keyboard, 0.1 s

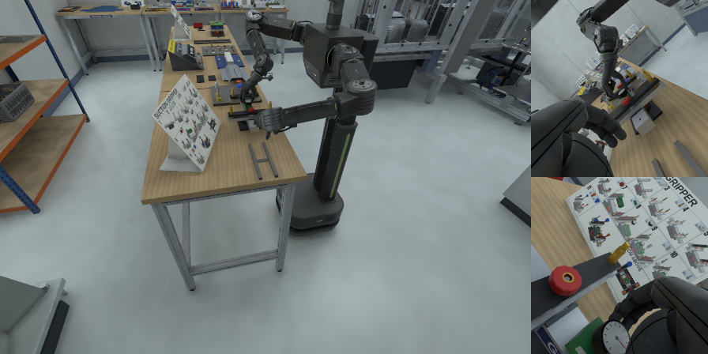R -77 582 1221, -1 100 0, -88 -1 -47, 28, tips 12 19 104, 20 60 105, 5 60 105, -9 36 47, -18 35 42. L 11 525 848, -8 94 33, 23 34 -91, 52, tips 13 -7 105, 20 -71 106, 6 -72 105, -9 -34 55, -18 -33 50. Base. Camera 1595, 1 67 74, 100 -2 0

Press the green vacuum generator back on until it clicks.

R> x15
